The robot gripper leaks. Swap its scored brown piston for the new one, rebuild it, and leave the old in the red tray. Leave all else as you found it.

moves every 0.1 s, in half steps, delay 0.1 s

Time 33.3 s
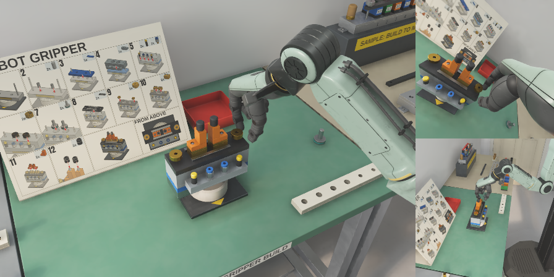C541 R522629406500600500454500589010t517537648i520580651m508553590r486548580e602612340

R467502481
R469502505i501494499
R476500529t501499500i501493498
R500498530i500498499
R523500522
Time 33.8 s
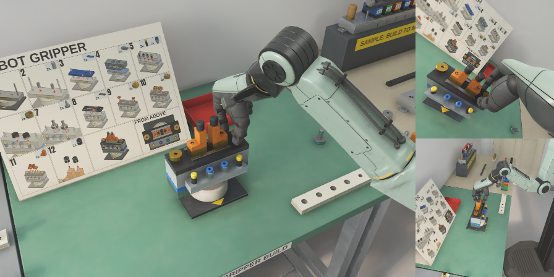C541 R514629407500600500454500589012t519534649i521577650m508552590r486548580e597611343

R531500525t498505500i499502501
R531500528t495507499
R531500498t494511498
R526500465t497512498
R503500462t499504499
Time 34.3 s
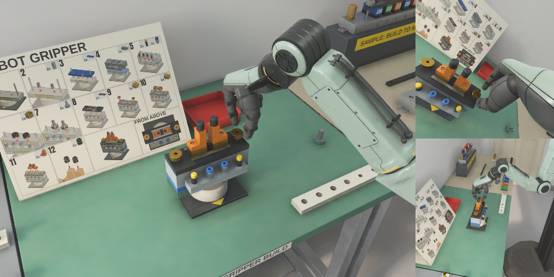C541 R522629409500600499454500589012t518535649i520578650m508552590r486548580e603612340

R475498479t501499500
R466500485
R466502482t502497501i501495499
R470502503i501493498
R478500531i501493498
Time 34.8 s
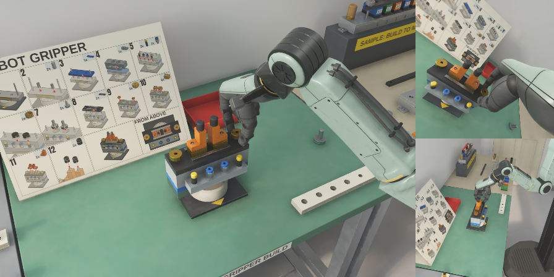C541 R516629404500600500454500589012t519535649i520580651m508553590r486548580e599612341

R500498530i500498500
R522500521i500501501
R531500525t497505499
R531500528t494507498
R533500499t493511498
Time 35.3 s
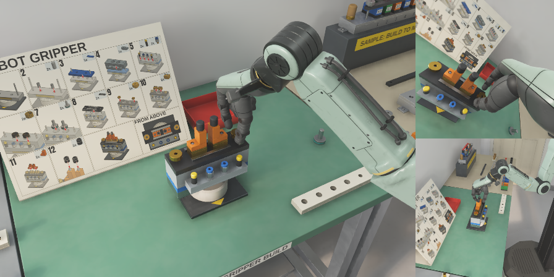C541 R518629410500600499453501588020t524526650i521577650m508552590r486548580e598611343

R528500466t497512497
R503500462t500504499
R475498479t501499500
R465500484
R466502482t501497501i501496499
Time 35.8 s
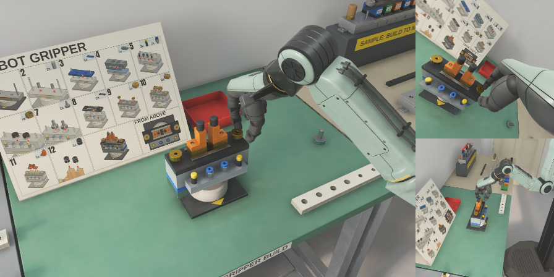C541 R521628406500600500454500589011t518537648i520582651m508553590r486548580e602612340

R470502503i501494498
R477500528i501494498
R500498530
R523500522i499501501
R531500525
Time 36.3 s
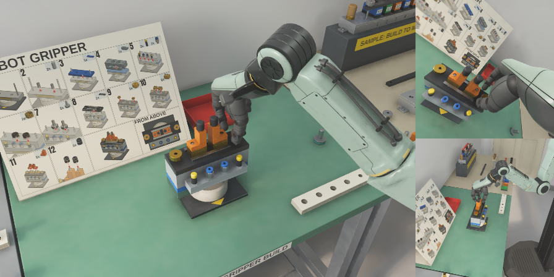C541 R515629408500600499453501588015t521531650i521576649m508552590r486548580e597611343

R530500530t495507499
R530500500t496511498
R526500462t499509498
R502500460t500502499
R475498479t501498500
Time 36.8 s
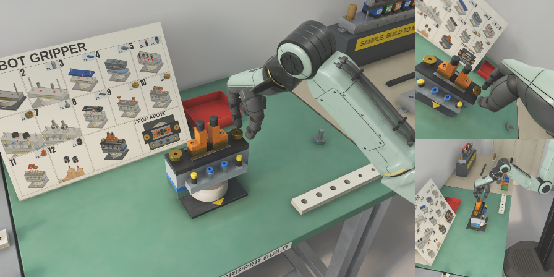C541 R523629407500600500454500589009t518537648i520578651m508552590r486548580e603612340

R466500485
R469504482t501498501i501495499
R472502504i501494498
R479500529i501494498
R502500531i500499500
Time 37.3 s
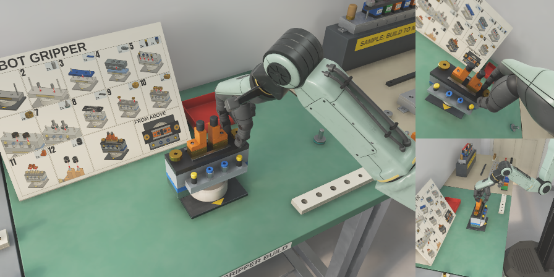C541 R515629406500600500454500589011t519535649i521577650m508552590r486548580e597611343

R525500521
R537500520i499501501
R538500526t495507498i500501500
R521500518t497508498
R505502506t499504499
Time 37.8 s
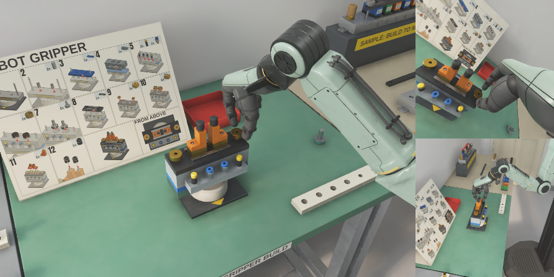C541 R521628411500600500453500588014t519532649i520578650m508552590r486548580e600612342

Rt501500500
hold
hold
hold
R508486493t500499500
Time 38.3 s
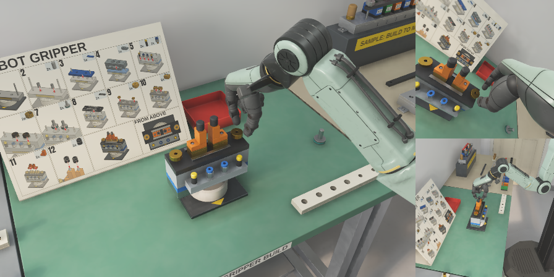C541 R521629412500600500453500589011t519535648i521578650m508553590r486548580e600612342

R513470485
R508462486
R496456492
R472446487
R448438477
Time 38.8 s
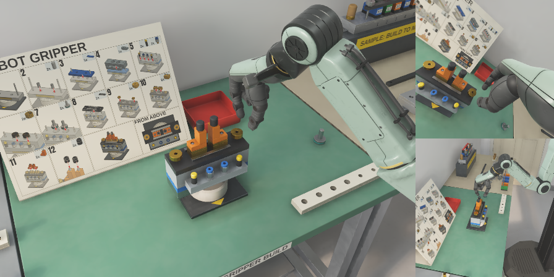C541 R523621409500600500454500589012t519534648i521578650m508553590r486548580e599611343

R427446464
R419462458
R433474466
R457482478
R480492490
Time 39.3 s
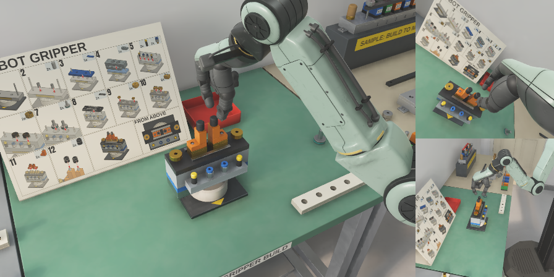C541 R504608400500600500454500589012t519534648i521578650m508553590r486548580e580607348

R494498498
hold
hold
Rt500499501i500503501
Rt500489503i500514503m499501512
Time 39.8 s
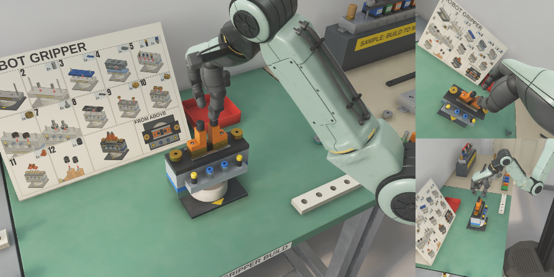C541 R503607399500600500454500589012t519534648i521578650m508553590r486548580e579607348

Rt500473503i502529503m498516539
Rt501462500i506539499m499550556
Rt501464497i509530497m499567546
Rt500477496i508519496m502551521
Rm502529502
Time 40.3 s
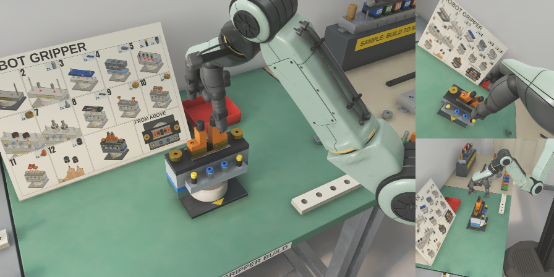C541 R503607399500600500453500589101t520493649i528620651m506606650r486548580e579607348

Rm502512499
hold
R500502500t500504501i500496501m500494500
R500508500t500508501i500493501m500488500
R500520500t500511501i500490500m500488500
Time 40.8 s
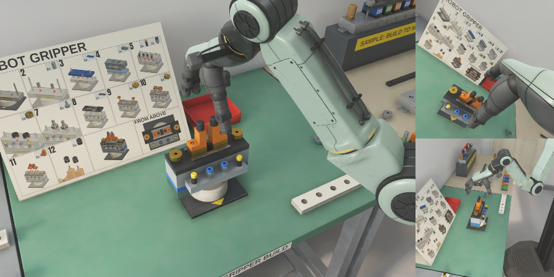C541 R503608399500600500453500589113t519490648i531622650m508621650r486548580e580607348

R500534500t500511500i500490499m500490500
R500546500t500510500i500490500m500491500
R501552498t500510500i500490500m500489500
R501554498t500511500i500490500m500495500
R498554499t500504500i500496500m500495500
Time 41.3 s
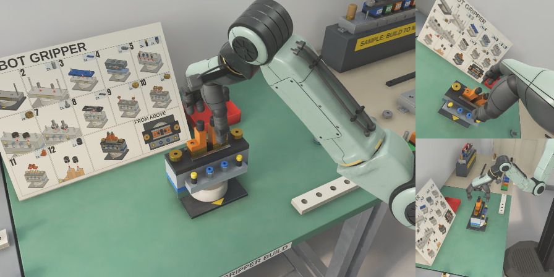C541 R503619399501600500453501589079t520506649i530606650m508603650r486548580e587609345

R498548499t500503500i500496500m500497500
R500540500t500499500i500499500m500499500
R500532500t500509500i500494500m500496500r500500499
R501524498t500499500i500499500m500499500r501500500
R501520498t500502500i500499500
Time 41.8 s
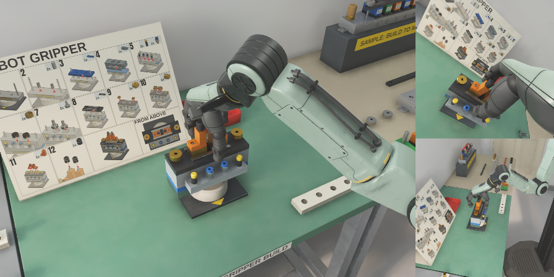C541 R502630399500600500453500589070t520511649i530600650m508600650r486548580e591610343

R500516500r500500501
R500512500
hold
hold
hold
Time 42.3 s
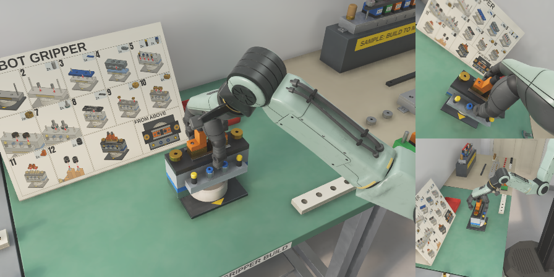C541 R502633399500600500454500589067t520513649i530599650m508599650r486548580e592611343

Rt500503500i500497500m500497500
Rt500505500i500495500m500495500
Rm500495500
Rt500504500i500495500m500495500
Rt500504500i500495500m500495500
Ri500495500m500495500
Rt500504500i500495500m500499500
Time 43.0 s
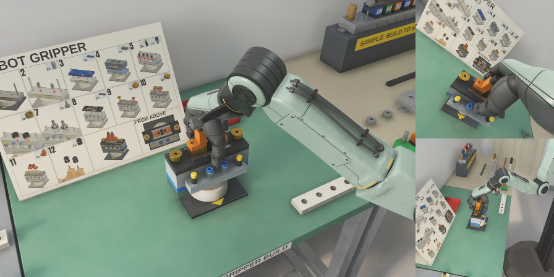C541 R502633399500600500454500589054t520519649i530592650m508592650r486548580e593611343

Rt500511498i500495499m500495498r500500498
Rt502526495i499488498m500488497r500500496
Rt503538489i498482496m499482494
Rt503537490r500500496
Rt503538489i498479495m499480494r500500497
R500498503i499479496r500500497
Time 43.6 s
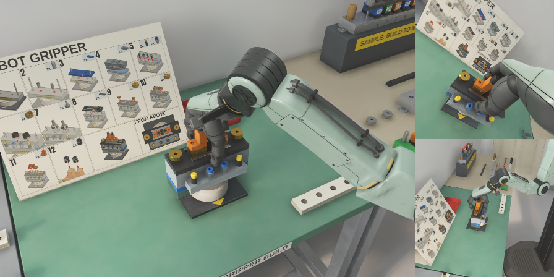C541 R502634399500600500453500589050t520522648i530591650m508591649r486548576e593611343

R500496503r500501497
R502494501
R500490500r500501497
R500488500
R500486500r500501497
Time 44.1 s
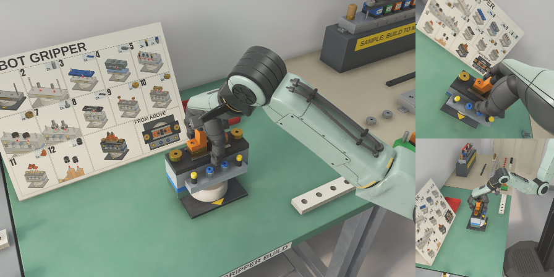C541 R502633399500600500454501589050t520522649i531590650m508590650r486550571e592611343

R500486500
R500486500
R500488500r500501498
R500486500
hold
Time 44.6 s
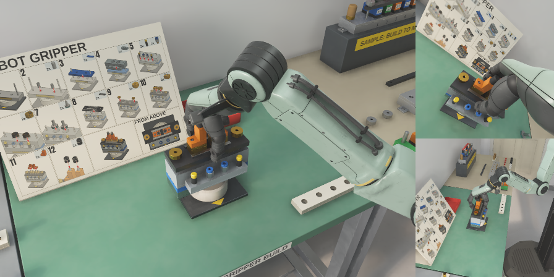C541 R502631399500600500454500589050t520521649i531590650m508590650r486551568e592610343

hold
R500494500
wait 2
R500490500
R500484500
R500474500
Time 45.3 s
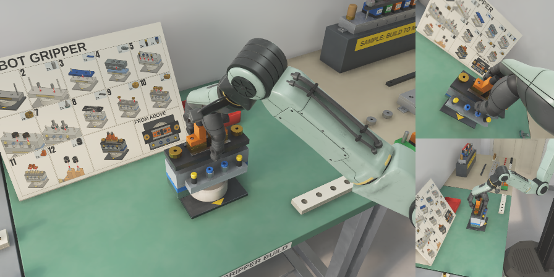C541 R502630399500600500454500589050t520521649i531590650m508590650r486551567e591610343

R500468500
R500462500
R496460499
R486466499
R477476498
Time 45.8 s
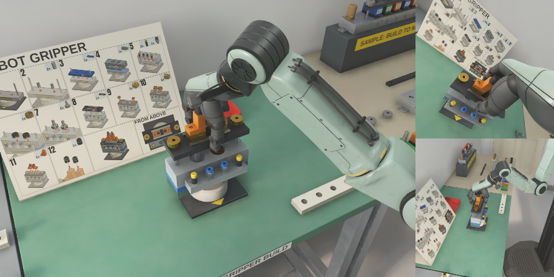C541 R502622399500600500454500589050t520521649i531590650m508590650r486551567e587609345

R464486498
R452492497
R439496495
R428496494
R413494486
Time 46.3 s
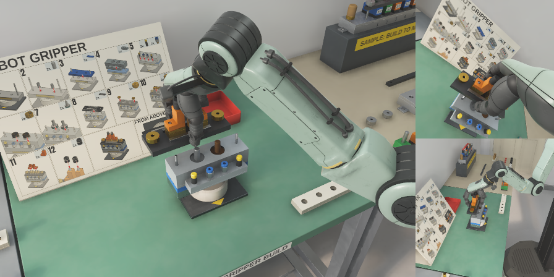C541 R490620398501600500454501589050t520521649i531590650m508590650r486551567e577606347

R408494477
R410494467
R417496461500500503500
R430496461
R443498463
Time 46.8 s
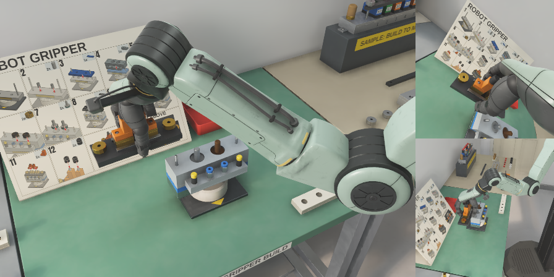C541 R466620391501600500454501589050t520521649i531590650m508590650r486551567e560598347

R454506468
R465516474
R476526482
R484534488
R490548493
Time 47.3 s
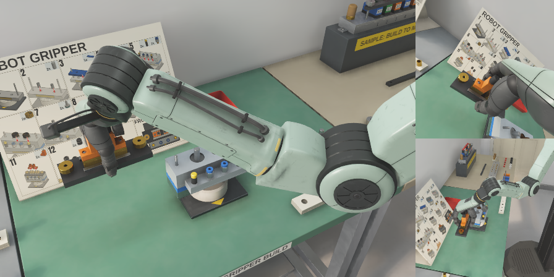C541 R453626383500600500454500589050t520521649i531590650m508590650r486551567e553594344

R498560496
R501572498
R503578500
R503574500
R503566500
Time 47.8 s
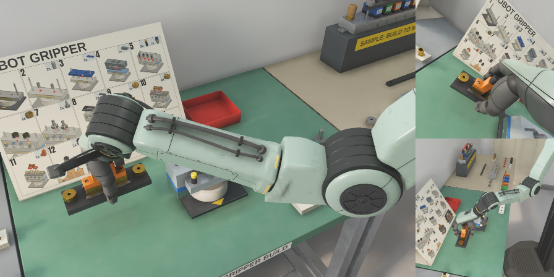C541 R452646382500600500454501589050t520521649i531590650m508590650r486551567e555596344

R502552501
R502540501
R502526501
R503516500t504538489i497480495m500481495
R503510500
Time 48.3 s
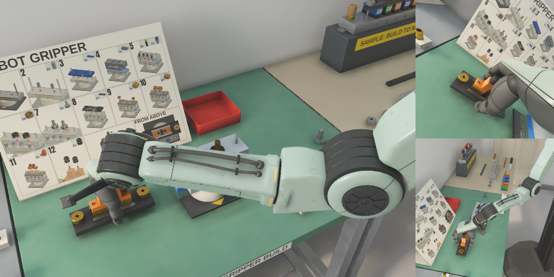C541 R452660382500600500454500589050t520521649i531590650m508590650r486551567e555596344

R501506498
hold
hold
R500496500
hold
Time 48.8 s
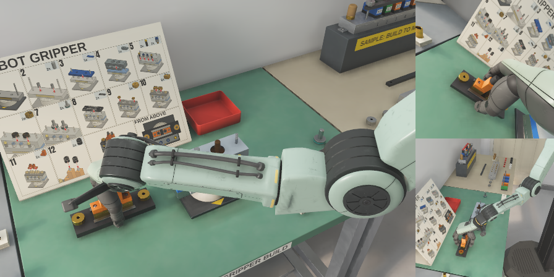C541 R452660382500600500454500589050t520521649i530590650m508590650r486551567e555596344

hold
hold
R500494500
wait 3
Rt503537490i499481496m499483495
R501502498t501518497i499491499m500491498
R501506498t500499500i499500500m500499500
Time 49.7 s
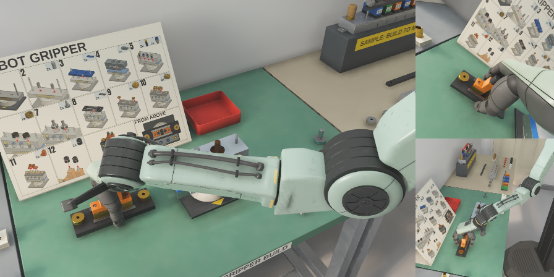C541 R452660382500600500454500589050t520521649i530590650m508590650r486551567e555596344

R503508500i500501500m500501500
hold
Rt500501500i500501500m500502500
Rt500499500i500502500m500502500
Rt500495500i500506500m500506500r500499501
Rt500492500i500511500m500510500r500498506
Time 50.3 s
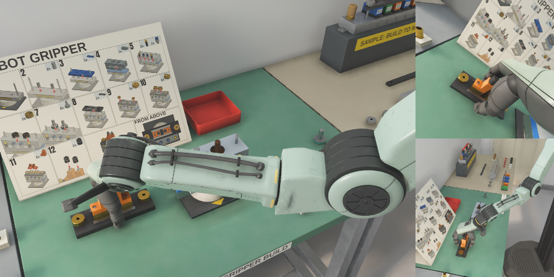C541 R452660382499600500454500589054t520518649i530592650m508591650r486551567e555596344

Rt499489499i501515499m500515500r500498509
Rt499489499i501514499m500514500r500498509
Rt499492499i501507499m501511499r500499506
Rt500499500i500498500m501508500r500500504
Rt500503501i500494501m501504501
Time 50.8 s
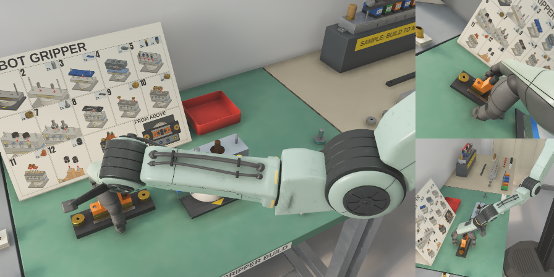C541 R452661382499600500454500589084t519505648i531609649m508607649r487548578e555596344

R503504500t500505501i500496501m500501501
R503496500i500497501m500495501
R503486500i500498500
R502462501
R502434501t500506500i500498500m499497500
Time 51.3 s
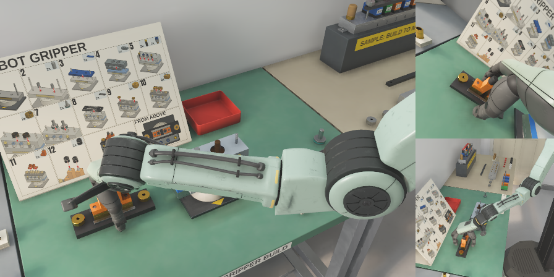C541 R452659382500600500454500589076t519510649i531603650m509606650r486549579e556596343

R502418501t501521498i499491500m499491499r500500497
R502416501t500502500i500498500m500498500r500500501
R510428503t500494500i500502500
R522446507r500500502
R545462516501500498500t500493500
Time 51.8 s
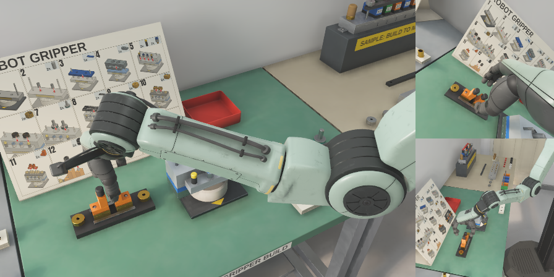C541 R453639382499600500454500589064t520517649i530599650m508601650r486549579e556596344

R569472524503500500500
R584474527
R592472530503500500500
R595472533504500501500
R595474533
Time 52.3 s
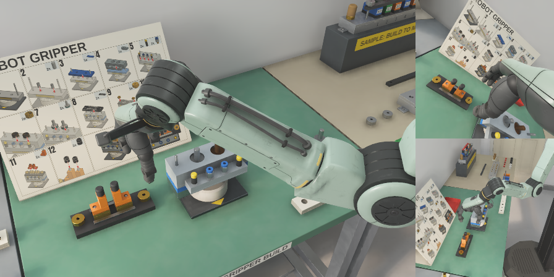C541 R472630389498600502453497588073t519510649i530602650m508602650r486549580e569603344

R595474533503502500500
R596472531503500500500
R592474530503500500500
R583476529
R563482522504500498500
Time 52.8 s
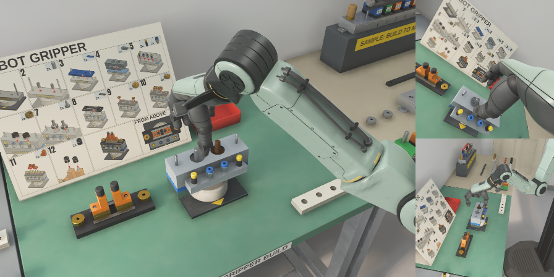C541 R498622398496600505454494588073t519510649i530602650m508602650r486549580e587609344

R541490515
R521496508
hold
hold
Rt500501500
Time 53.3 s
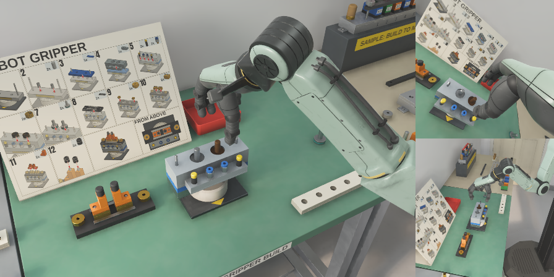C541 R508619402497600506453493588073t519510649i530602650m508602650r486549580e593611343

R501506498t500504500i500497500m500496500
R501514498t500508500i500494500m500493500
R500526500t500510500i500490500m500490500
R498532499t500511500i500489500m500489500
R501532498t500510500i500489500m500488500
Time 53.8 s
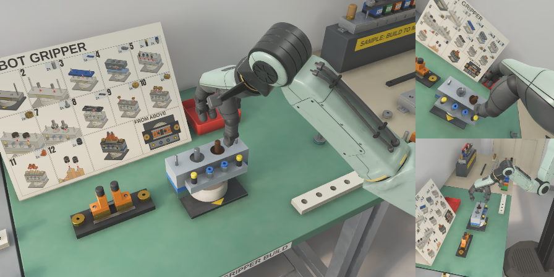C541 R508623402497600506454493588057t520518649i530594650m508594650r486549580e595611342

R501528498t500509500i500489500m500489500
R500526500t500509500i500494500m500495500
R500524500t500503500i500494500m500495500
R500520500t500503500
R500516500t500502499i500497499m500498499
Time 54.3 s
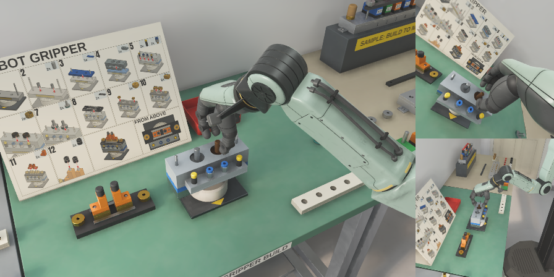C541 R508630401497600506453493588033t520530649i530582650m508582650r486549580e598612340

R500508500t501515497i499492498m499493498r500500497
Rt500502500i500499500m500499500r500499500
Rt500506499i500497500m500497500r500500499
Rt499494501i501504501m500503501r500500502
Rt500498501i501500501m500499501
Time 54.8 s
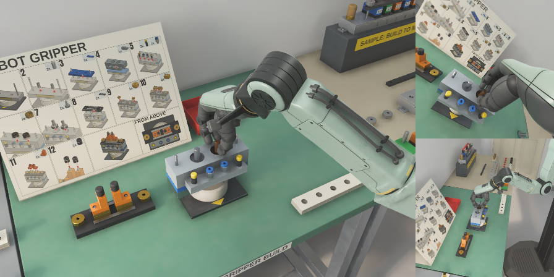C541 R508632401497600507453493588024t520535648i531578650m508578650r486549580e599612340

Rt500501501i500496500m500496500r500500501
Rm500495500
Rt500505500i500493500m500495500
Rt500505500i500495500m500495500
Ri500495500m500495500
Rt500504500i500494500m500495500
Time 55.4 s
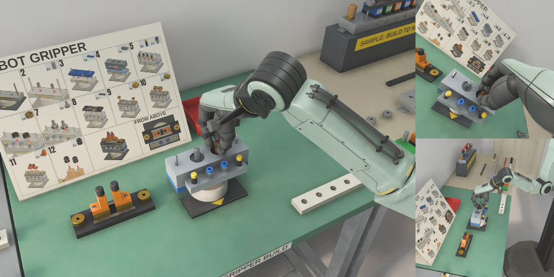C541 R508632401497600506453493588010t520541649i531569650m508570650r486548580e599612340

Rt499504500i500495500m500495500
Rt499505500i500494500m500495500
Rt500499500m500495500
Rt500504499i499498499m500499499r500500499
Rt501507497i499498498m500498498r500500496
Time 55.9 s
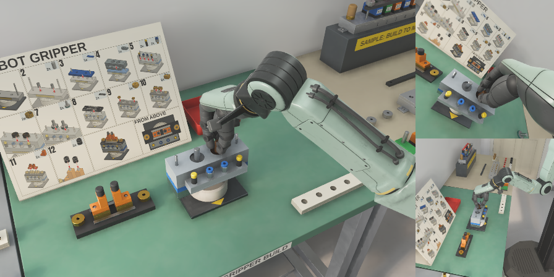C541 R508632401497600507453493588003t519542649i531564651m508565651r486548580e599612340

Rt501509497m500500498
Rt501509498i500496499m500497499r500500496
R500498500m500496499r500500497
R500492500t500507499i499495499r500500497
R500484500r500500497
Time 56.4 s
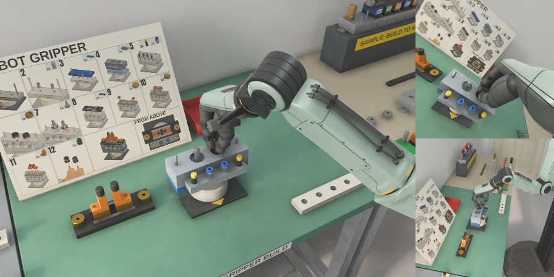C541 R508632401497600506454493588001t520544649i531564650m508566650r486549574e599612340

R499468502r500501497
R500458507
R499466519
R500482534t501507498r500501498
R499504556
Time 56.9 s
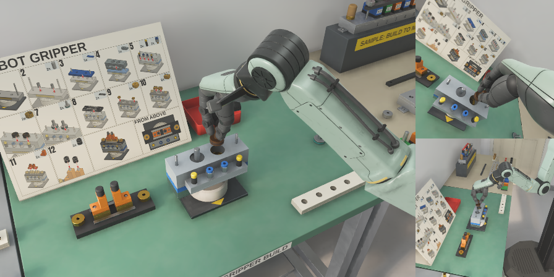C541 R508624405497600506453493588001t519544649i531563650m509566650r486550571e594611343

R499518576
R499526589
R498528598
R498530600
R498530600
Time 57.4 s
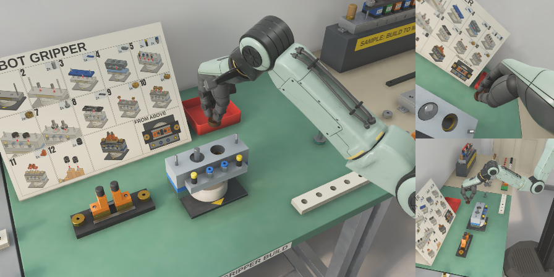C541 R507630427497600506453494588001t520544649i531564650m509565650r486550569e590609350

R498530600
R499530599
R497532595
R498534588
R499546569
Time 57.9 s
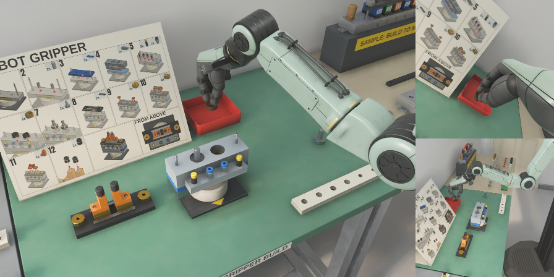C541 R505640456497600505453494588001t520544649i531564650m509565650r486550569e582603366

R500556547
R499558524
R498552509
R500538500
R501520498
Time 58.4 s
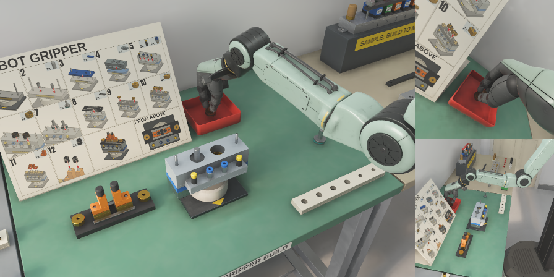C541 R505654463497600506453494588001t520544649i531564650m509565650r486550569e581602369

R501506498
hold
R498500499
hold
Rt501506498i499498499
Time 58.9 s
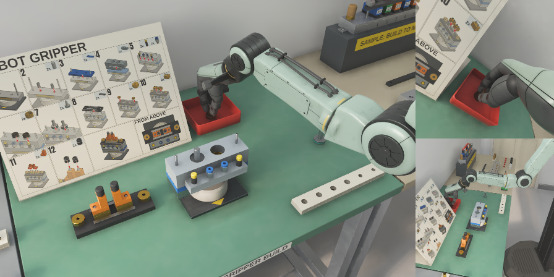C541 R505655463497600506454493588001t520544649i531564650m509565650r486550569e581602369

Rt500502500i500499500m500499500
Rt500499500i500501500m500501500
hold
Rt500499500i500501500m500501500
Rt500499500i500501500m500501500
Rt500497500i500503500m500504500
Rt500494500i500511500m500508500r500499503
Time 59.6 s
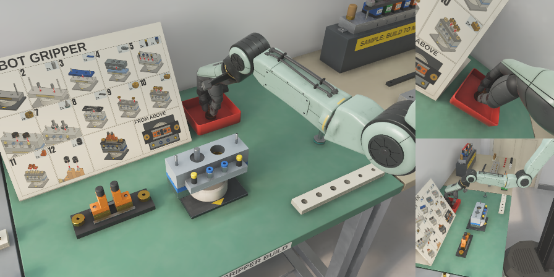C541 R505655463497600506453493588005t519542649i531565650m509567650r486550569e581602369

Rt500492499i499513499m500512499r500499506
Rt500491499i500512499m500510499r500499507
Rt500495500i500506500m500506500r500499506
Rt500498500r500499504
Rr500499503
